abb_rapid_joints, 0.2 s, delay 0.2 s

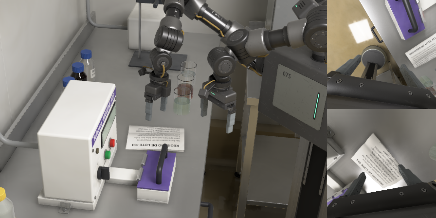R joints -38 133 35 121 -58 17 43, 461 -371 98, 10 4 -99, -92 -37 -11, 92. L joints 148 -14 -129 91 -30 55 -155, 453 -62 219, 0 0 -100, 0 -100 0, 110. Torso joints 683. Camera 1494 998 1135, -53 -68 -51, -80 60 3
T_ROB_R: MoveAbsJ [-38.3,133.2,35.0,121.2,-57.7,17.2,42.7], vmax, fine, tool0;
T_ROB_R: g_MoveTo 92.3;
T_ROB_L: MoveAbsJ [147.7,-13.8,-129.3,90.8,-29.6,54.5,-154.8], vmax, fine, tool0;
T_ROB_L: g_MoveTo 110.0;
Set_torso [683.5];

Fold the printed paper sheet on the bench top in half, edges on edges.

T_ROB_R: MoveAbsJ [-38.5,135.1,35.5,120.4,-59.4,18.8,61.1], vmax, fine, tool0;
T_ROB_R: g_MoveTo 98.3;
T_ROB_L: MoveAbsJ [147.7,-13.7,-129.3,90.8,-29.6,54.5,-154.8], vmax, fine, tool0;
